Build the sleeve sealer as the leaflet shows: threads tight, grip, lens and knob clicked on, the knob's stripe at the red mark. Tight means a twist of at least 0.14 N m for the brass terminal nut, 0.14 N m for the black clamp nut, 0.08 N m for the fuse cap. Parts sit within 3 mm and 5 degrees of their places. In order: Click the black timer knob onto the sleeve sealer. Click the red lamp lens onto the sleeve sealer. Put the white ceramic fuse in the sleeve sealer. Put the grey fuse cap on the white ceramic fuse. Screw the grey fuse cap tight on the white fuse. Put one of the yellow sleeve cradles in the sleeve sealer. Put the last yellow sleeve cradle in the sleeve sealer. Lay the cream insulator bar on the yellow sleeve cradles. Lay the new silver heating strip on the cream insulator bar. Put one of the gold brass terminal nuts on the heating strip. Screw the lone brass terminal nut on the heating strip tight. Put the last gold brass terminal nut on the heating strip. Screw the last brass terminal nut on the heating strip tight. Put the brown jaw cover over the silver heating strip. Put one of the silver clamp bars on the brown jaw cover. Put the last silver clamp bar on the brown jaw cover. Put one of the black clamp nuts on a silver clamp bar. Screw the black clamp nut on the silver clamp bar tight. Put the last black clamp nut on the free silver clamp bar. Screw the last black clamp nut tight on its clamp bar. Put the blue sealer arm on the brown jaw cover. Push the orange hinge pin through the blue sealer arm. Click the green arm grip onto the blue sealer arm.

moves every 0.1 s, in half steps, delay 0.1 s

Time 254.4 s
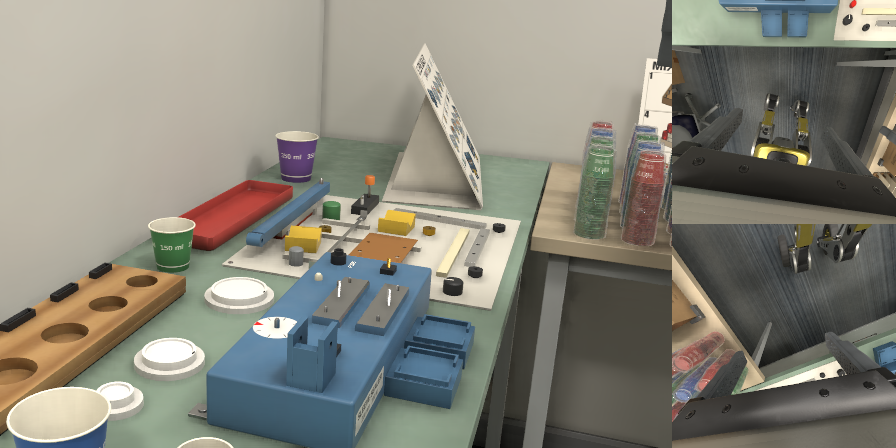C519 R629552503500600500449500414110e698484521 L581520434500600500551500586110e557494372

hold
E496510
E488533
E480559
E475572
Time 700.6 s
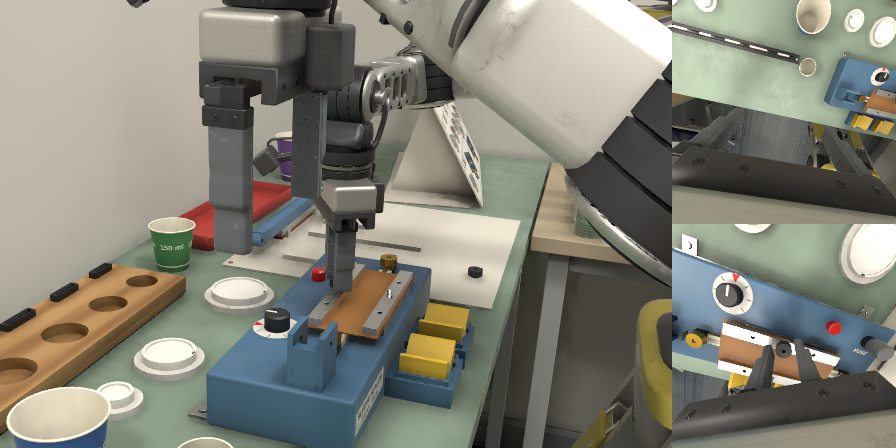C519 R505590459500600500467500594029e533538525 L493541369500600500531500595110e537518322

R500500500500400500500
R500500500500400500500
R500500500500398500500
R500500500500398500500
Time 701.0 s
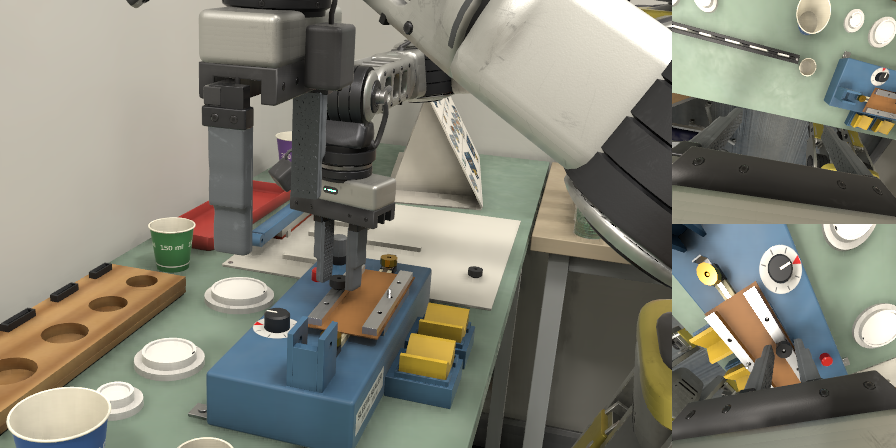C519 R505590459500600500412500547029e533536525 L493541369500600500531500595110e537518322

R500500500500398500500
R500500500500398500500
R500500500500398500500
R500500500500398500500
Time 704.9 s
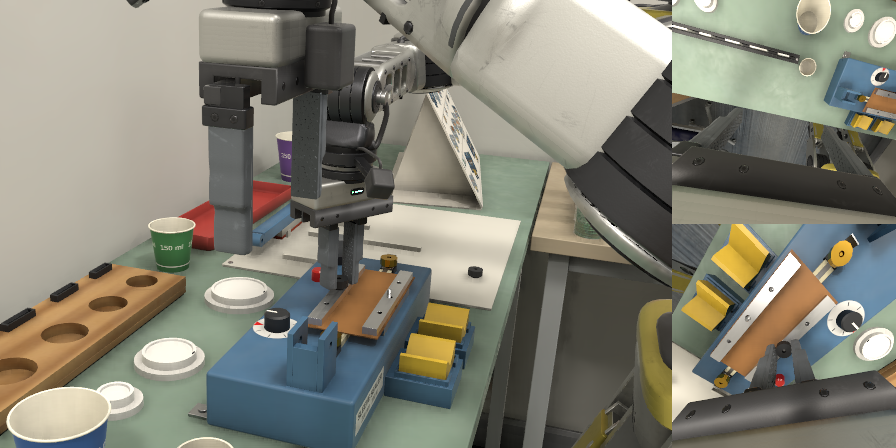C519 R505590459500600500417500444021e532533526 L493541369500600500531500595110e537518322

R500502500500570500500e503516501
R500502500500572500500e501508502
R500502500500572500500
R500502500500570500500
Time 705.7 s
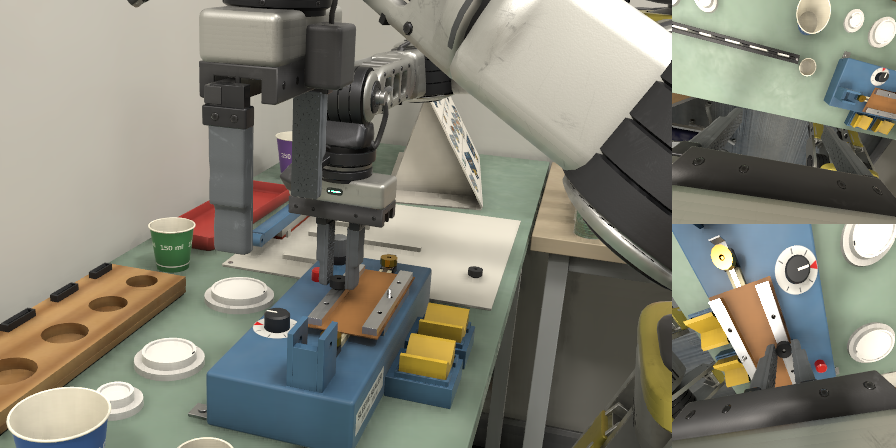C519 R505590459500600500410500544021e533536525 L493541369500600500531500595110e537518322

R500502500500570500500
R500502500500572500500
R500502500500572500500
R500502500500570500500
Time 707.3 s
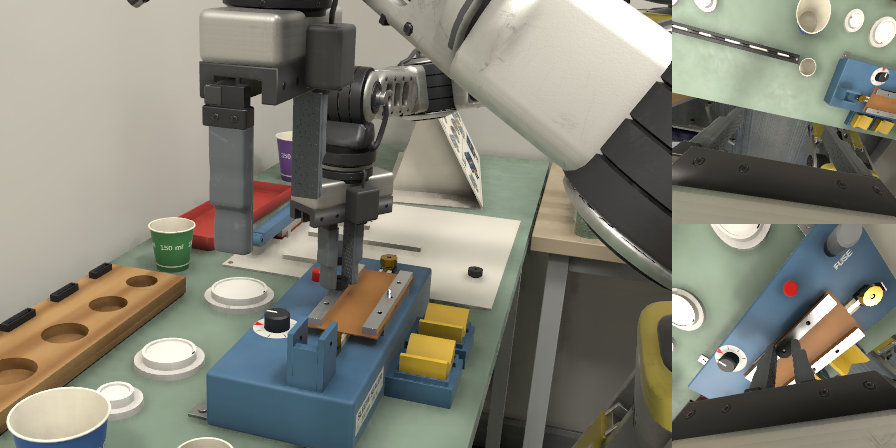C519 R505590459500600500583500556021e534543525 L493541369500600500531500595110e537518322

R502500499500554500500
R502500499500528500500
hold
hold
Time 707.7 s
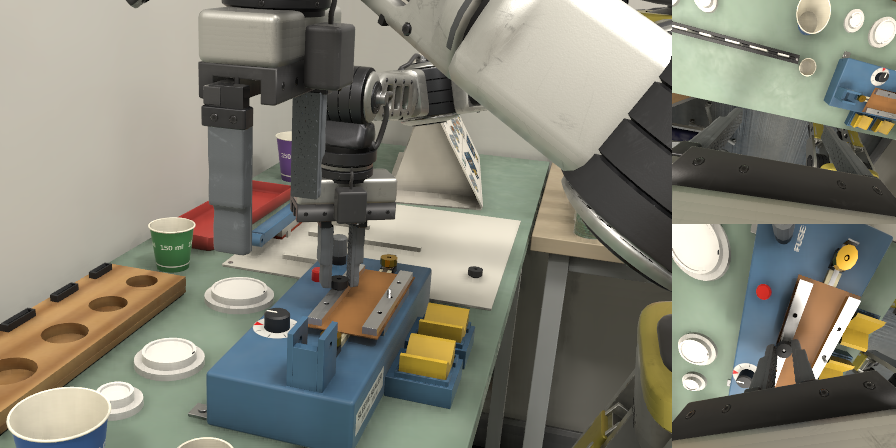C519 R505590459500600500598500521021e534544525 L493541369500600500531500595110e537518322

R502500499500498500508
hold
hold
hold
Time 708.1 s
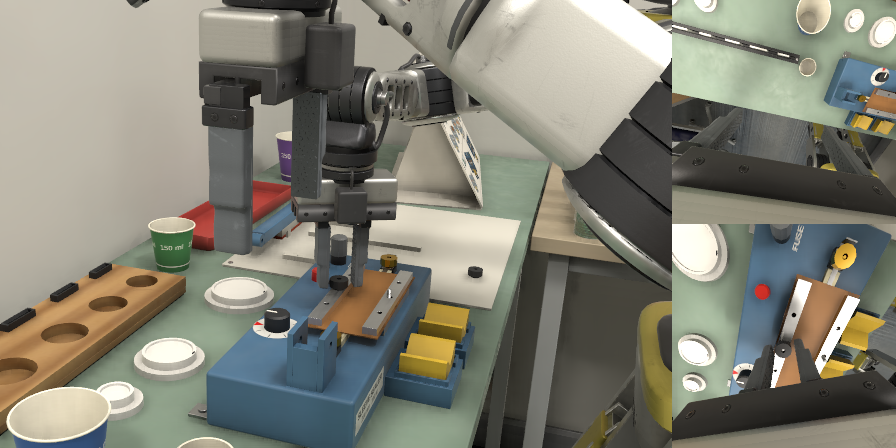C519 R506590459500600500598500521029e534544525 L493541369500600500531500595110e537518322

hold
hold
R498500501500494500500
R498500501500460500500
R500500500500422500500
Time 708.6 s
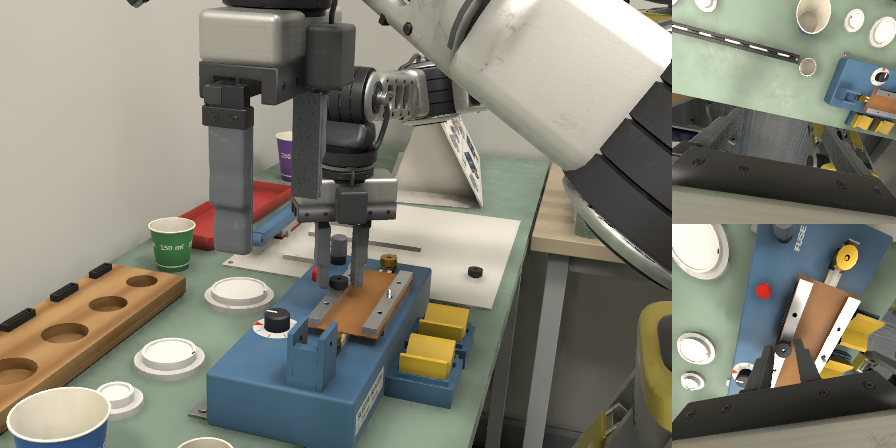C519 R505590459500600500597500526029e534544525 L493541369500600500531500595110e537518322

R500500500500402500500
R500500500500398500500
R498500501500398500500
R498500501500398500500
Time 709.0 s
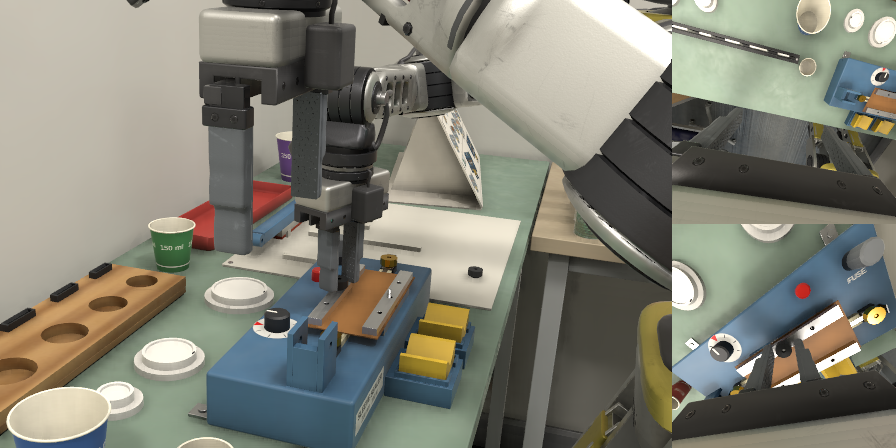C519 R505590459500600500549500587029e533541525 L493541369500600500531500595110e537518322

R500500500500398500500
R500500500500398500500
R499500498500398500500
R499500498500398500500
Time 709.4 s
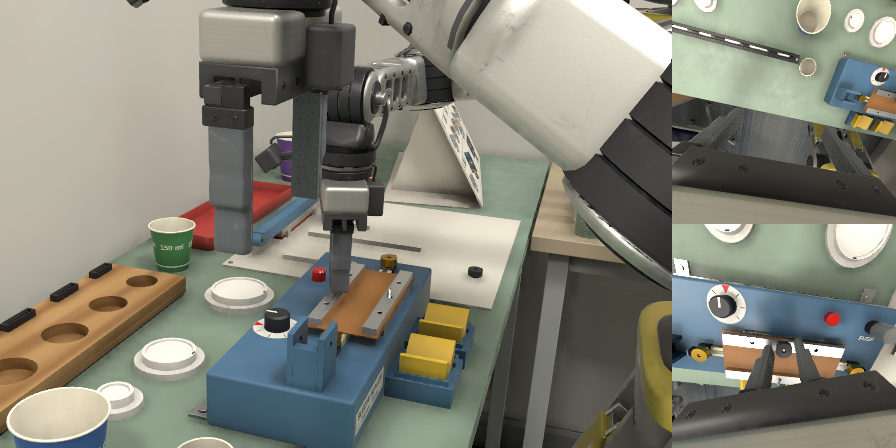C519 R505590459500600500485500599029e533539525 L493541369500600500531500595110e537518322

R500500500500398500500
R500500500500398500500
R500500500500398500500
R500500500500398500500
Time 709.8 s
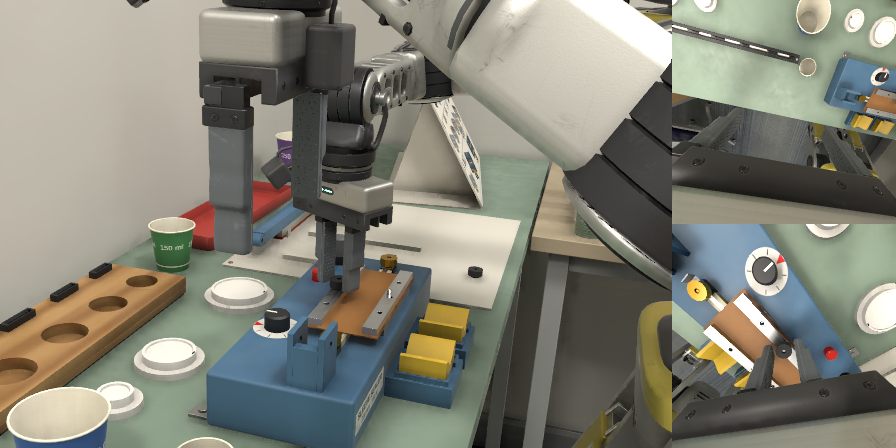C519 R505590459500600500416500555029e533536525 L493541369500600500531500595110e537518322

R500500500500398500500
R500498500500398500500
R500498500500400500500
R500500500500400500500
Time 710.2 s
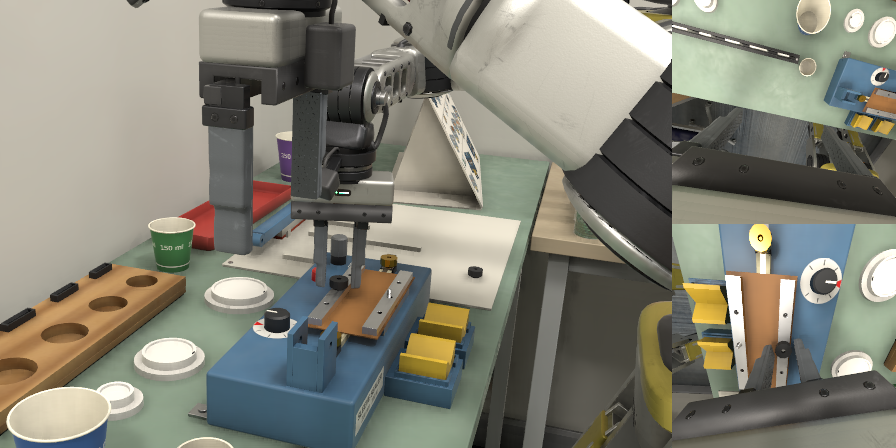C519 R505590459500600500400500492029e532535525 L493541369500600500531500595110e537518322

R501502502500398500500
R501500502500398500500
R500500500500398500500
R500500500500398500500
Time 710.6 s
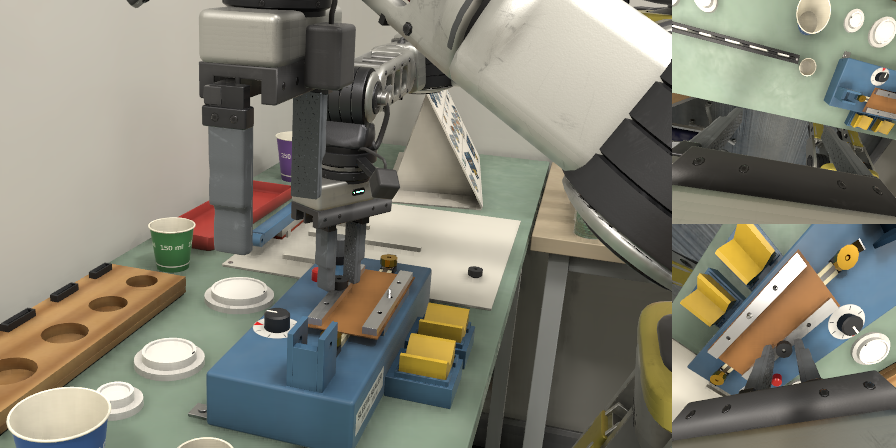C519 R505590459500600500432500427029e532533526 L493541369500600500531500595110e537518322

R500500500500398500500
R502500499500398500500
R502500499502398499500
R500500500502398499500
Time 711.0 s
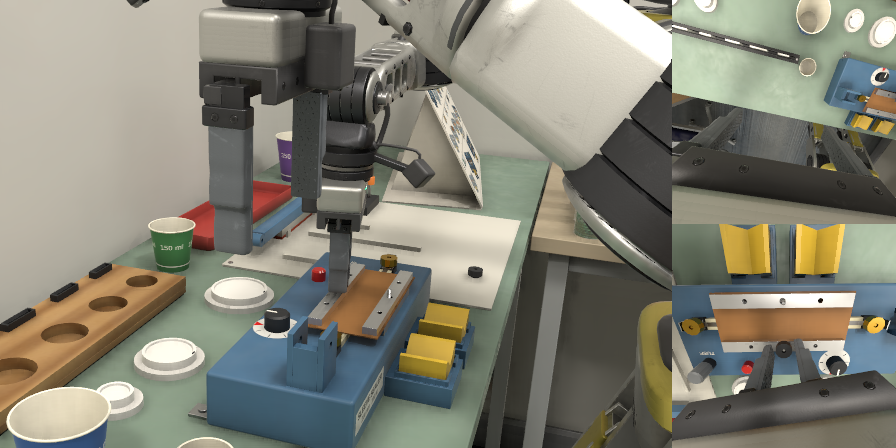C519 R505590459500600500500500400029e532532526 L493541369500600500531500595110e537518322

R498500501500398500500
R500500500500406500500
R500500500500440500500
hold
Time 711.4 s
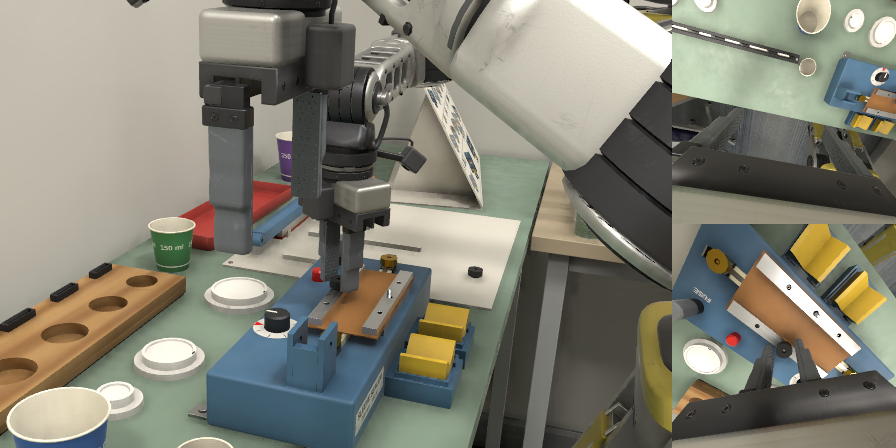C519 R505590459500600500564500423029e532531526 L493541369500600500531500595110e537518322

hold
R500500500500500500500
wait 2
R500500500500500500490
hold
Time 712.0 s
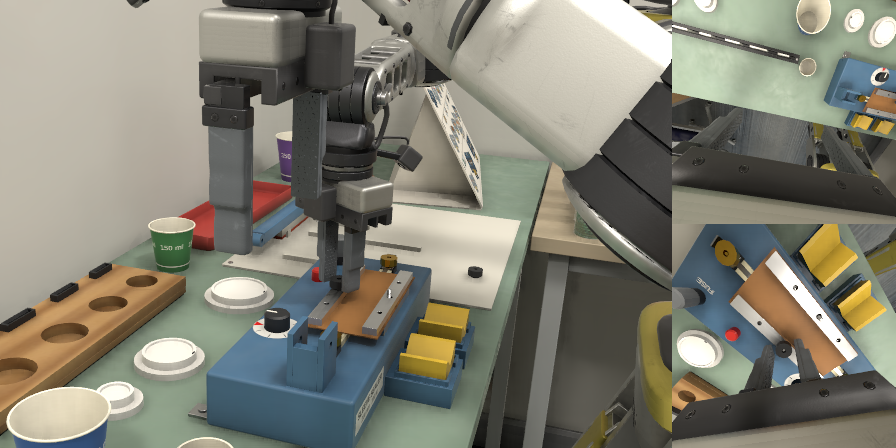C519 R505590459500600500567500426021e532531526 L493541369500600500531500595110e537518322

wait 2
R500500500500500500497
hold
R500500500500506500500
R500500500500530500500
R500500500500556500500
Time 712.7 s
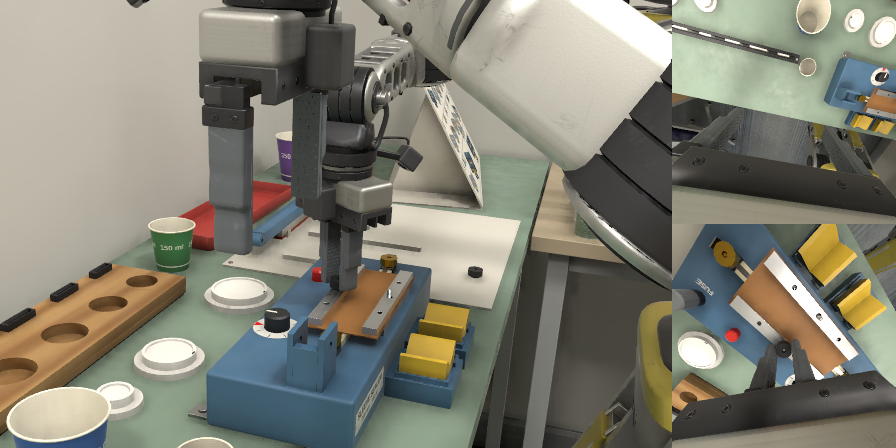C519 R505590459500600500560500420021e532531526 L493541369500600500531500595110e537518322

R500500500500568500500
R500500500500570500500
R500500500500570500500
R500500500500572500500
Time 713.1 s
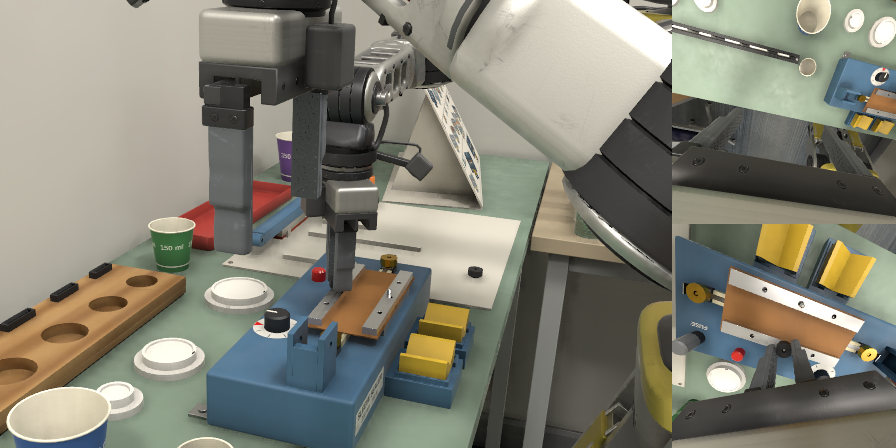C519 R505590459500600500520500402021e532531526 L493541369500600500531500595110e537518322

R500500500500572500500
R500500500500572500500
R500500500500570500500
R500500500500570500500
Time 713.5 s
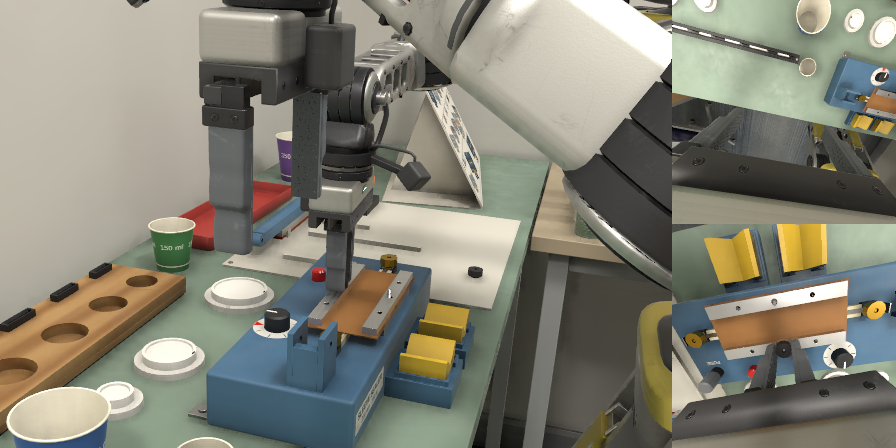C519 R505590459500600500462500407021e532532526 L493541369500600500531500595110e537518322

R500500500500572500500
R500500500500572500500
R499500498500570500500
R499500498500570500500
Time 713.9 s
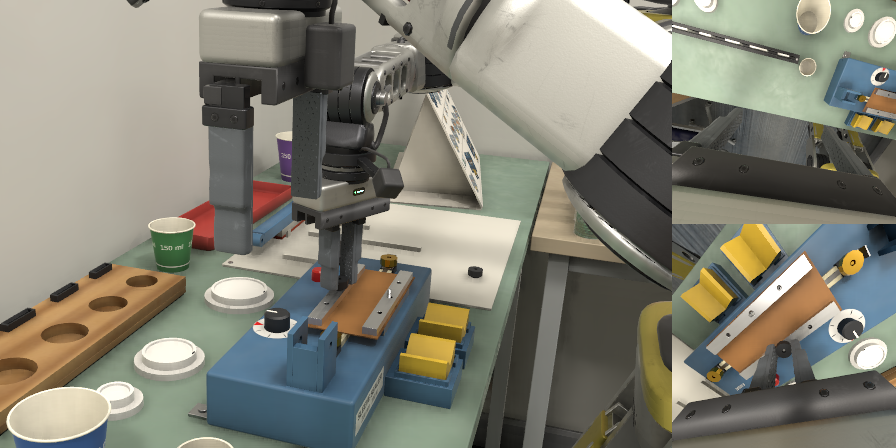C519 R505590459500600500421500439021e532533526 L493541369500600500531500595110e537518322

R499500498500572500500
R497500499500572500500
R497500499500570500500
R499500498500570500500
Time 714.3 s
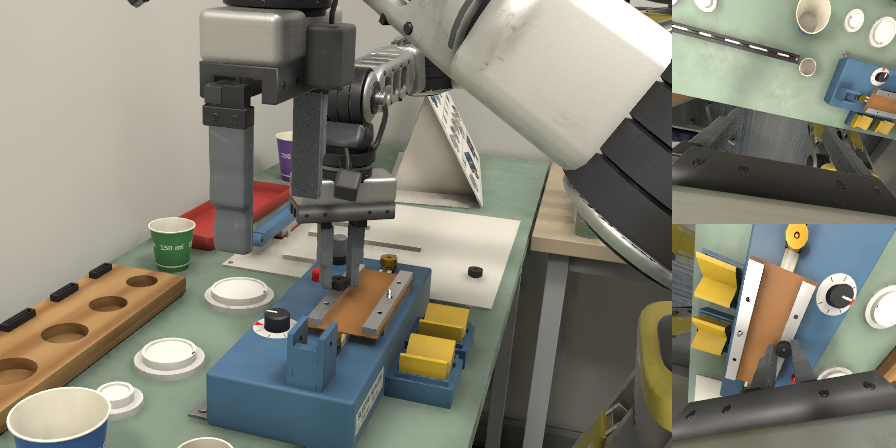C519 R505590459501600500402501480021e532534526 L493541369500600500531500595110e537518322

R499500498501572502500
R499500498501572502500e502514499
R499500498500570500500
R499500498498570501500
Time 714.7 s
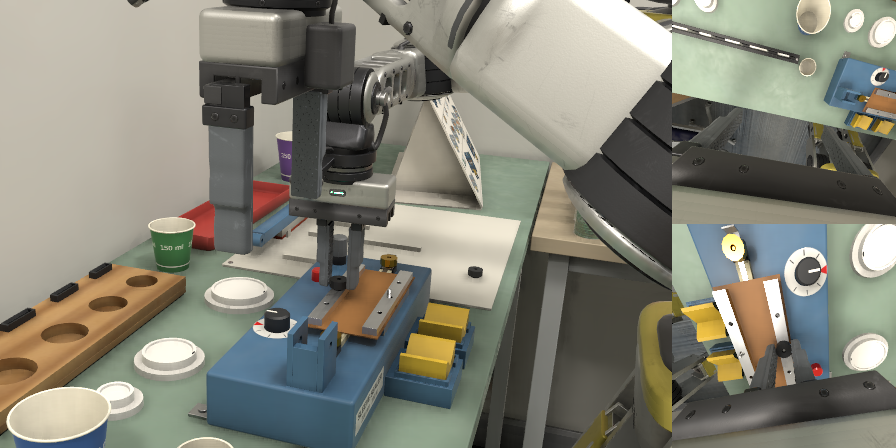C519 R505590459500600501405500532021e532536525 L493541369500600500531500595110e537518322

R499500498498572501500
R498500501500572500500
R498500501500570500500
R498500501500570500500
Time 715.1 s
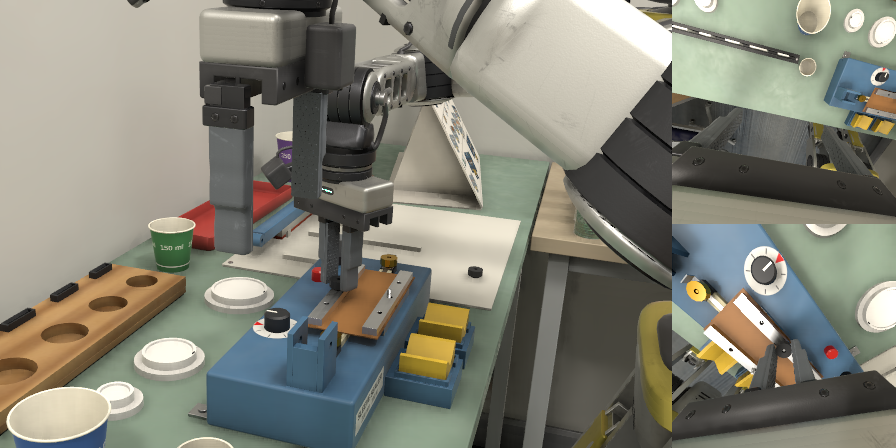C519 R505590459500600500438500579021e533538525 L493541369500600500531500595110e537518322

R500500500500572500500
R500500500500572500500
R500500500500570500500
R500500500500570500500
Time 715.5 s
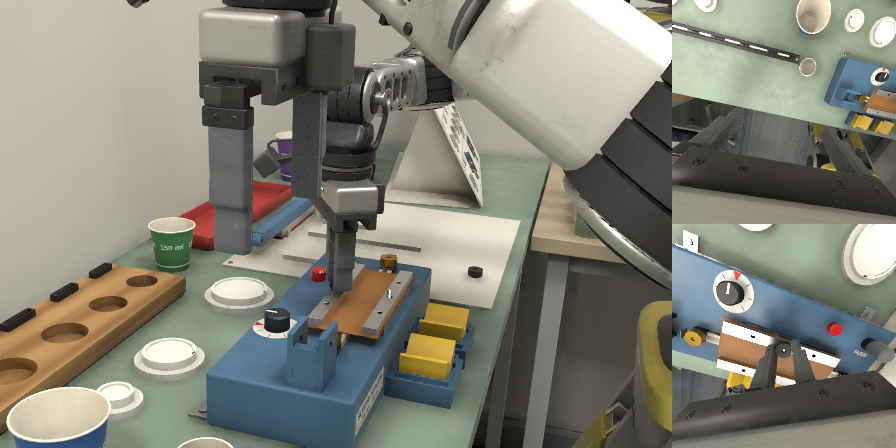C519 R505590459500600500480500598021e533539525 L493541369500600500531500595110e537518322

R498500501500572500500
R498500501500572500500
R498500501500572500500
R498500501500570500500
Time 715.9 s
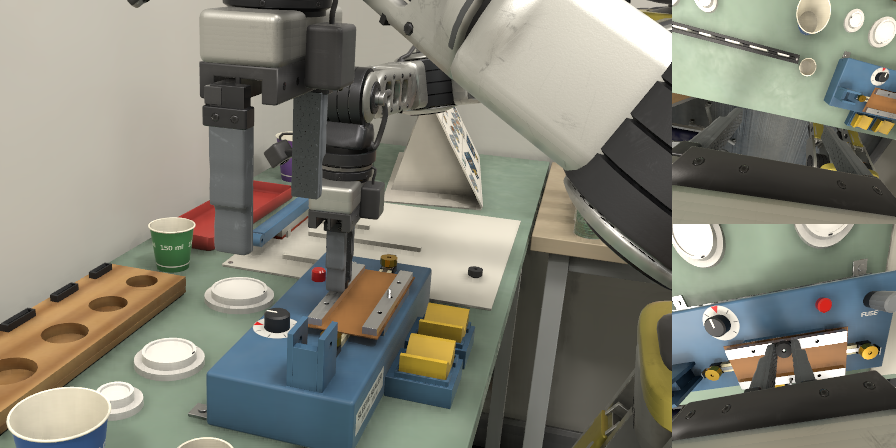C519 R505590459500600500532500595021e533541525 L493541369500600500531500595110e537518322

R498500501501570502500
R500500500501572502500
R500500500500572500500
R500500500500570500500
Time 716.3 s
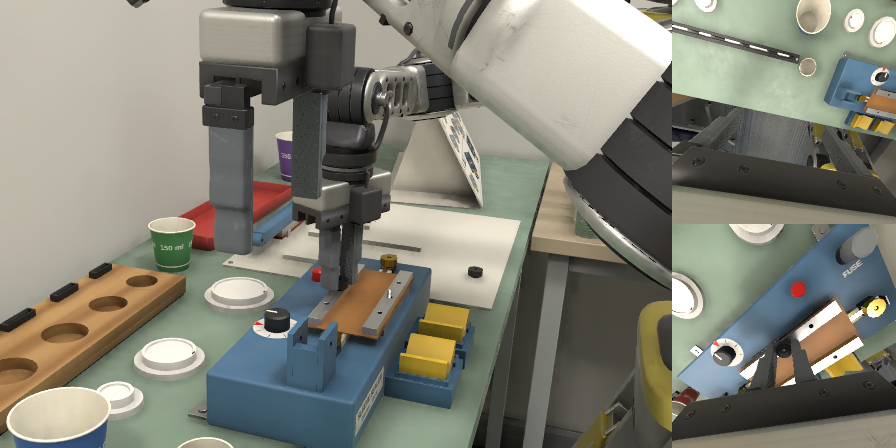C519 R505590459500600500575500566021e534543525 L493541369500600500531500595110e537518322

R500500500500570500500
R500500500500566500500
R500500500500542500500
R500500500500516500500
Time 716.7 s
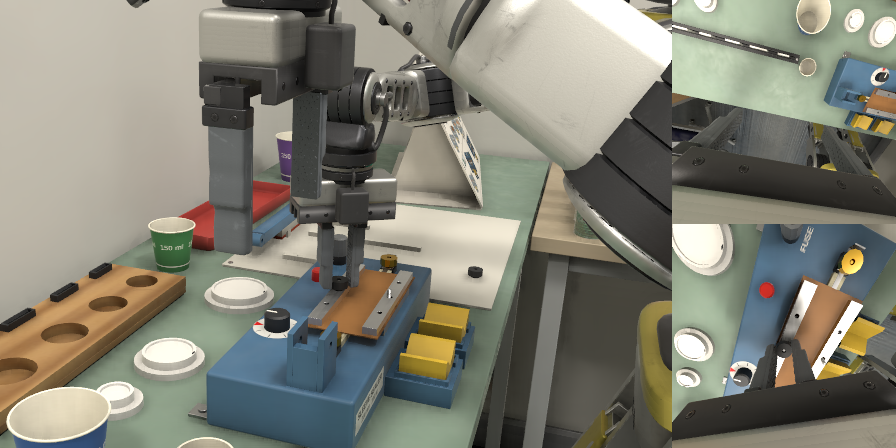C519 R505590459500600500597500524021e534545524 L493541369500600500531500595110e537518322

hold
hold
R500500500500500500508
hold
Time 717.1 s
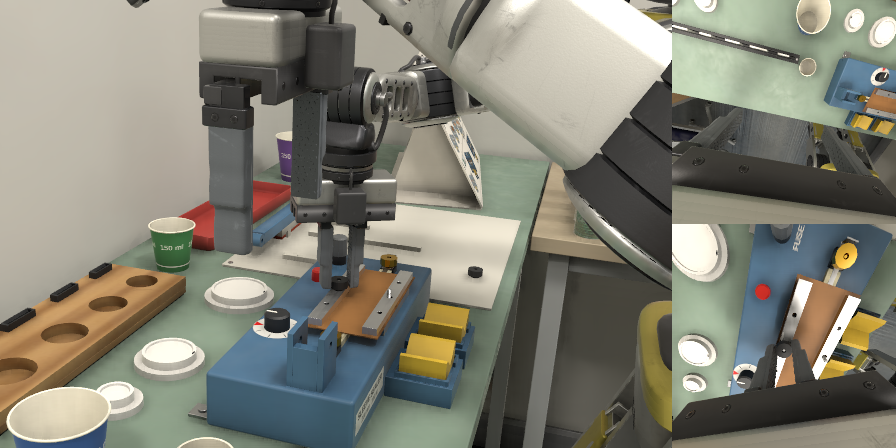C519 R505590459500600500598500521029e534545524 L493541369500600500531500595110e537518322

hold
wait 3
R500500500500492500500
R500500500500458500500
R500500500500420500500
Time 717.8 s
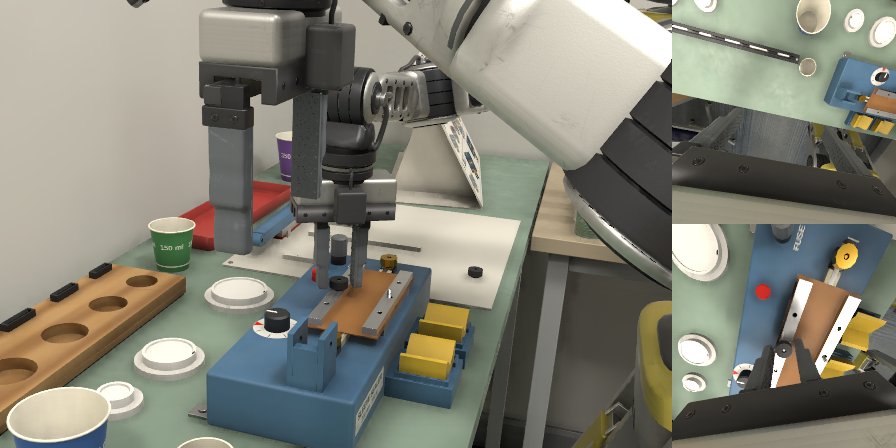C519 R505590459500600500597500523029e534545524 L493541369500600500531500595110e537518322

R500500500500400500500
R498500501500396500500
R500500500500396500500
R500500500500396500500
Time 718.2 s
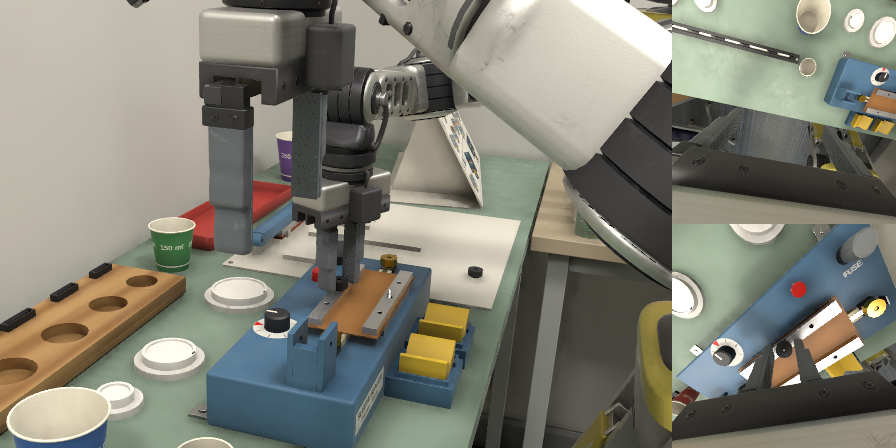C519 R505590459500600500555500583029e533541525 L493541369500600500531500595110e537518322

R500500500500396500500
R500500500500396500500
R500500500500396500500
R500500500500398500500
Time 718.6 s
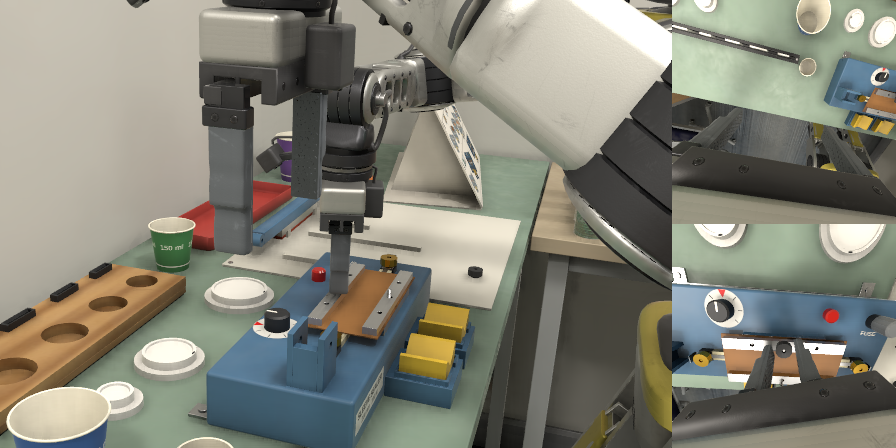C519 R505590459500600500492500600029e533539525 L493541369500600500531500595110e537518322

R500500500500398500500
R500498500500396500500
R500498500500396500500
R500500500500396500500
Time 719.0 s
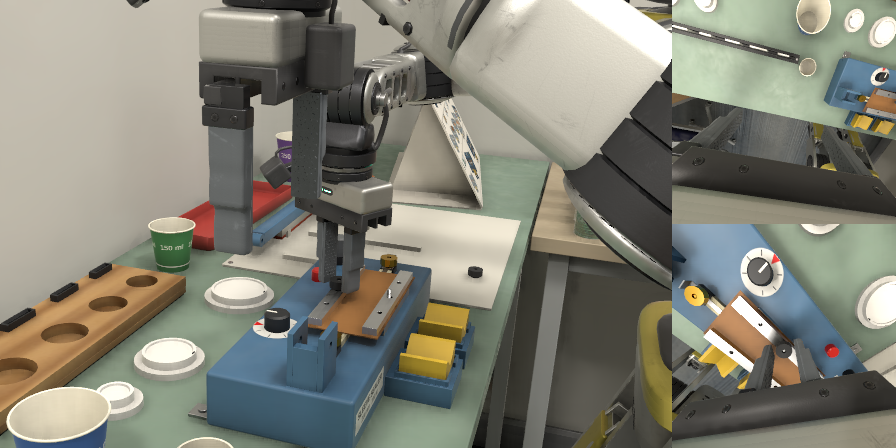C519 R505590459500600500425500567029e533537525 L493541369500600500531500595110e537518322

R500500500500396500500
R500500500500396500500
R500500500500396500500
R500500500500396500500
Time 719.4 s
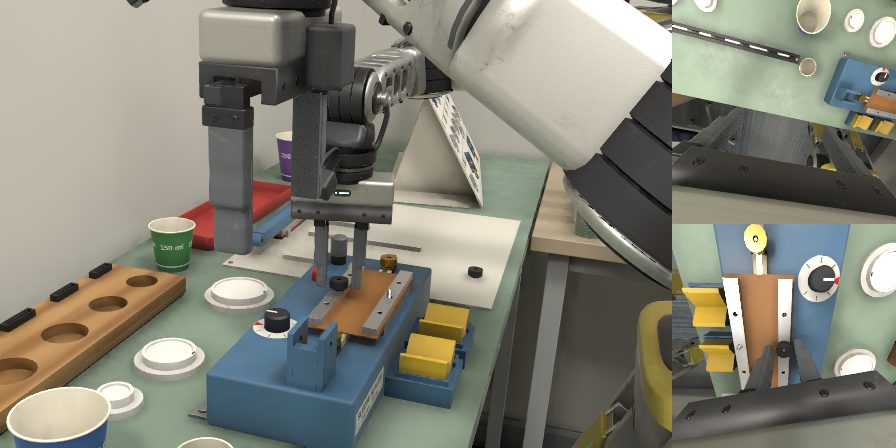C519 R505590459500600500400500497029e532535526 L493541369500600500531500595110e537518322

R500500500500398500500
R501500502500398500500
R500500500500396500500
R500500500500402500500
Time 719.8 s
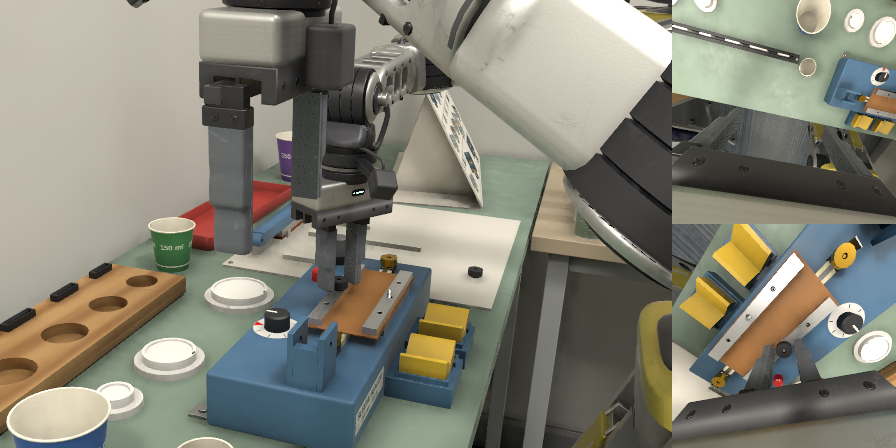C519 R505590459499600500437500423029e532533526 L493541369500600500531500595110e537518322

R500500500502438499500
hold
hold
R500500500500500500500
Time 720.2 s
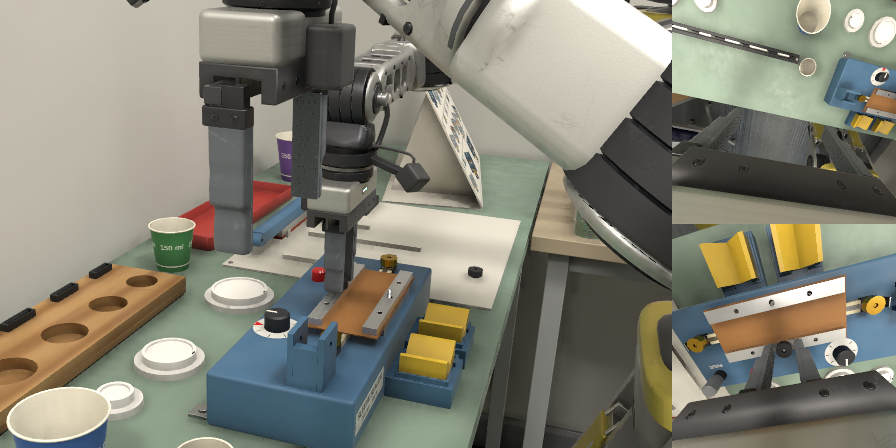C519 R505590459500600500469500405029e532532526 L493541369500600500531500595110e537518322

hold
R500500500500500500490
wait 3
R500500500500500500497
hold
R500500500500506500500
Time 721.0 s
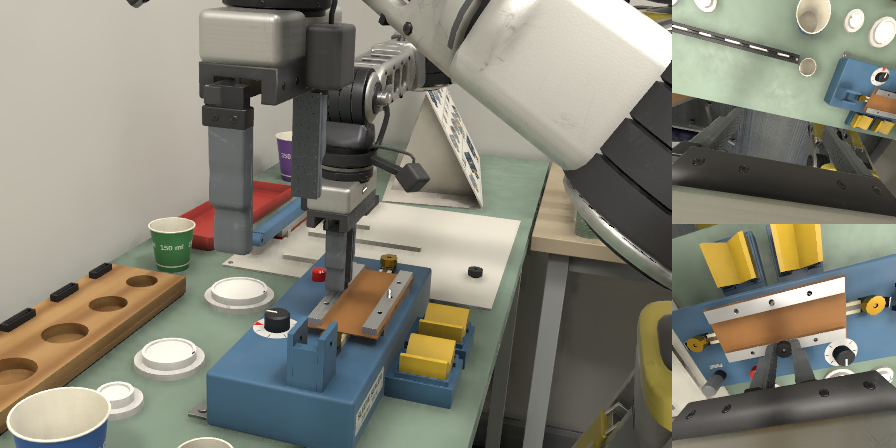C519 R505590459500600500469500405021e532532526 L493541369500600500531500595110e537518322

R500500500500530500500
R500500500500554500500
R500500500500568500500
R500500500500572500500
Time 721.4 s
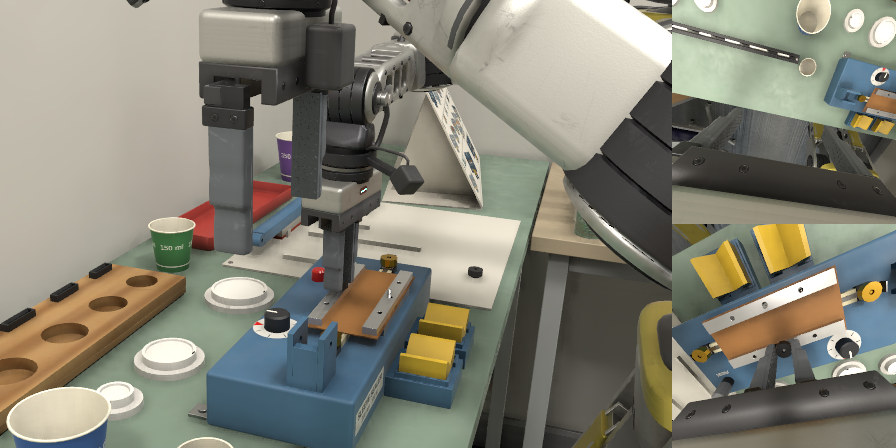C519 R505590459500600501451500413021e532532526 L493541369500600500531500595110e537518322

R500500500500572500500
R500502500500570500500
R500502500500570500500
R500502500500572500500
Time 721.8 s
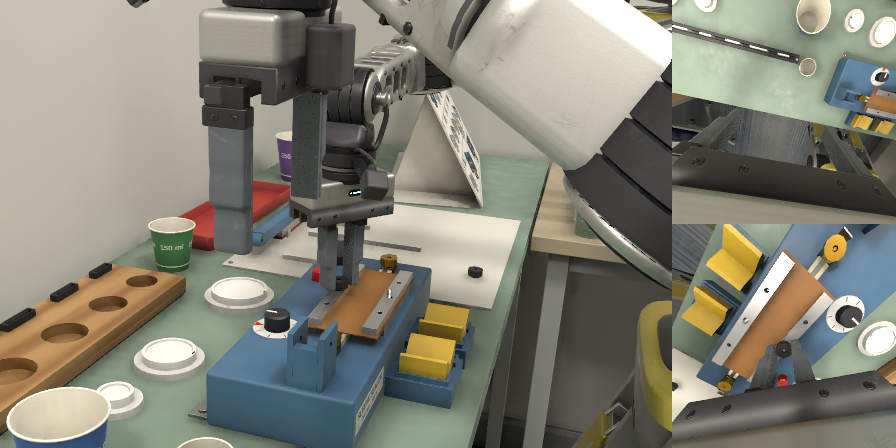C519 R505590459500600500414500449021e532533525 L493541369500600500531500595110e537518322

R500502500500572500500
R500502500500570500500
R500502500500570500500
R500502500500568500500
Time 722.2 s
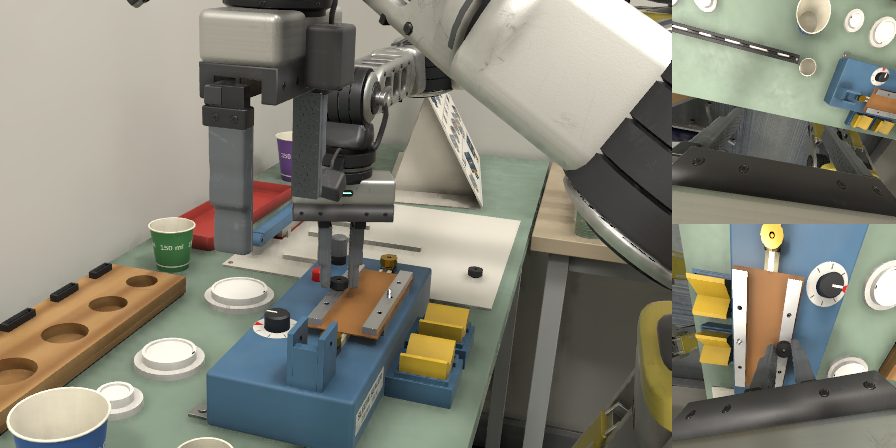C519 R505590459500600500400500499021e532535525 L493541369500600500531500595110e537518322

R500502500500552500500
R500502500500534500500
R500500500500488500500
hold
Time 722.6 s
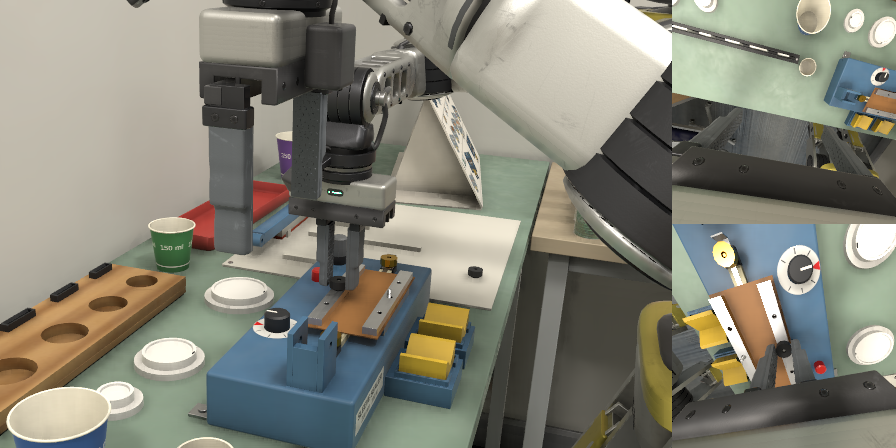C519 R505590459500600500407500537021e532535525 L493541369500600500531500595110e537518322

hold
hold
hold
R500500500500500500490
R500500500500500500490
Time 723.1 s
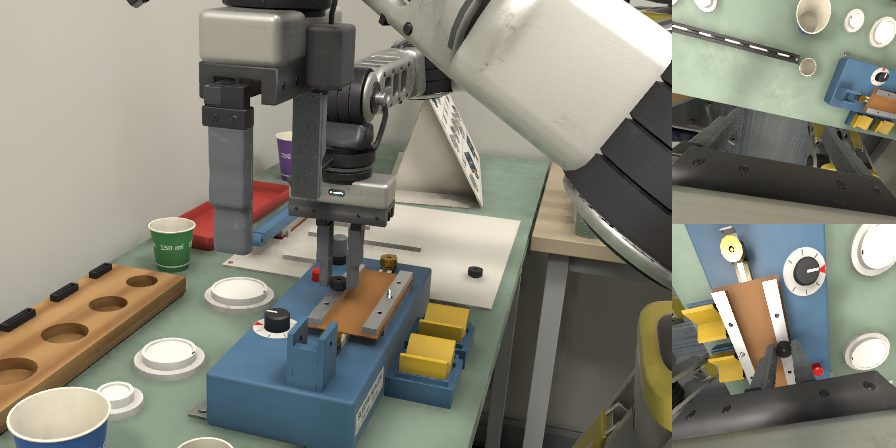C519 R505590459501600500404500527021e532535525 L493541369500600500531500595110e537518322

R500500500500500500490
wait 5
R500500500500504500500
R500500500500506500500
R500500500500508500500
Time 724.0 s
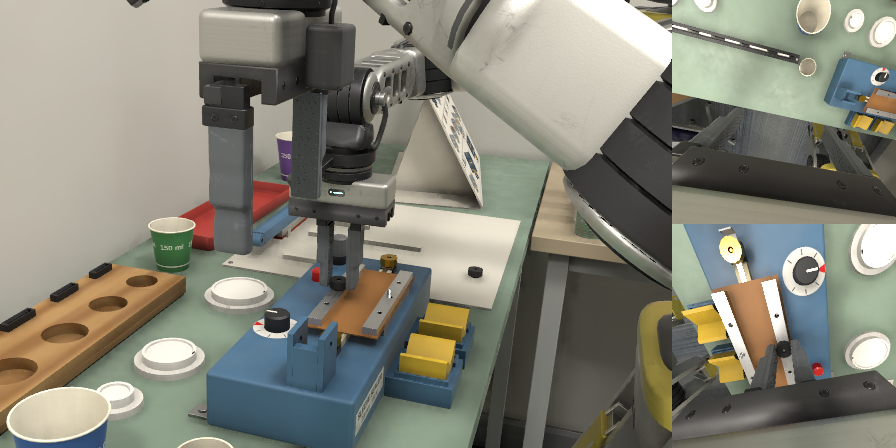C519 R505590459501600500404500529020e532535525 L493541369500600500531500595110e537518322

R500500500500508500500
R500500500500508500500
R500500500500506500500
R500500500500506500500
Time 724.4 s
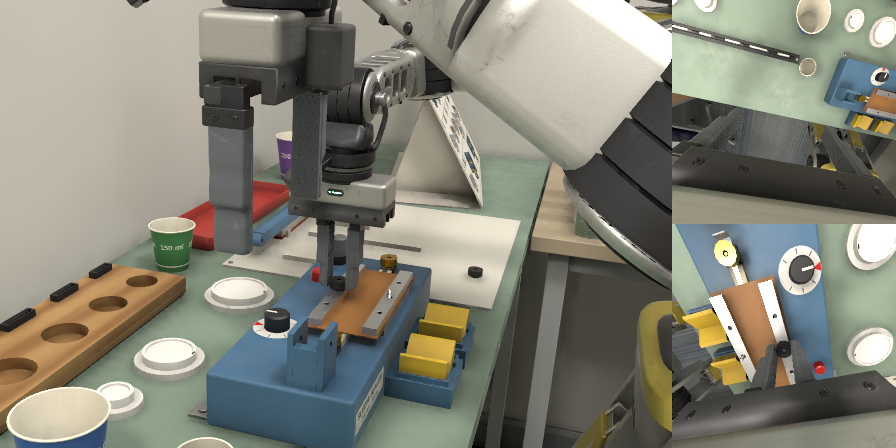C519 R505590459501600500406500534020e532535525 L493541369500600500531500595110e537518322

hold
hold
R500500500500502500500
R500500500500504500500
R500500500500504500500
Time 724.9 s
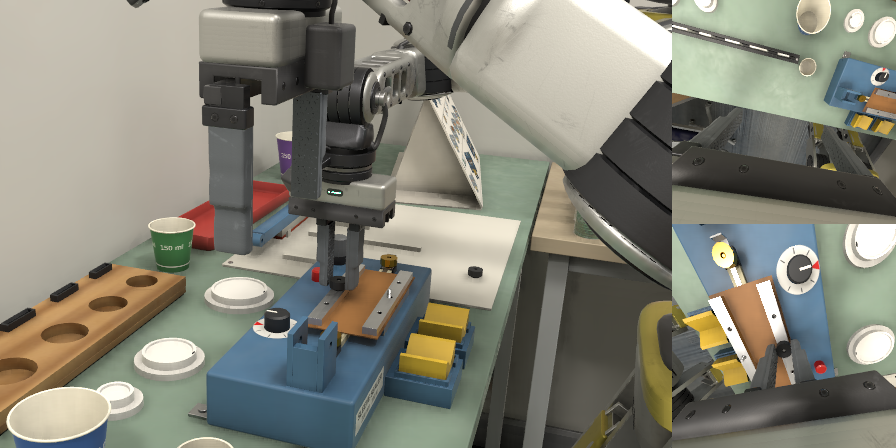C519 R505590459501600500407500536020e532535525 L493541369500600500531500595110e537518322

R500500500500504500500
R500500500500506500500
R500500500500506500500
R500500500500504500500
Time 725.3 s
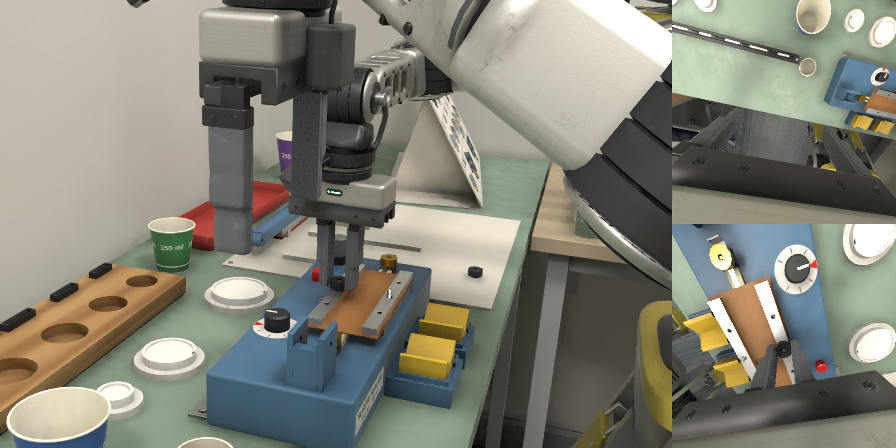C519 R505590459501600500408500539020e532535525 L493541369500600500531500595110e537518322

R500500500500504500500
hold
R498500501500502500500
R498500501500504500500
